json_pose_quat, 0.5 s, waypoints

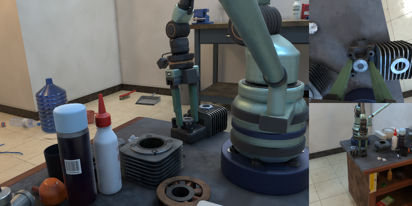R 213 -74 57, -11 4 -99, -46 -89 2, 38. Camera -97 548 314, 53 -80 -29, -84 -54 -5
{"arm": {"position": [0.213, -0.074, 0.057], "rotation": [0.006, -0.970, 0.237, 0.060], "gripper": 0.038}}

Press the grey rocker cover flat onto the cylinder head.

{"arm": {"position": [0.213, -0.076, 0.057], "gripper": 0.032}}
